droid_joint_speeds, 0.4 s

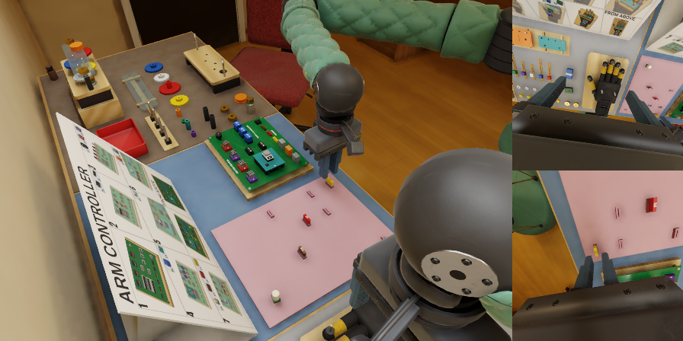R joints 90 59 -83 128 94 -96 -24, 601 -238 46, 0 0 -100, 100 6 0, 17. L joints 105 37 -84 93 -78 104 -122, 806 148 233, 0 0 -100, 0 -100 0, 110. Torso joints 455. Camera 975 214 628, -29 -65 -71, -89 46 -6

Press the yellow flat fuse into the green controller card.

[-0.01, -0.02, -0.02, 0.01, -0.02, 0.02, 0.03, 0.76, 0.00, 0.00, 0.00, 0.00, 0.00, 0.00, 0.00, 0.00, -0.001]
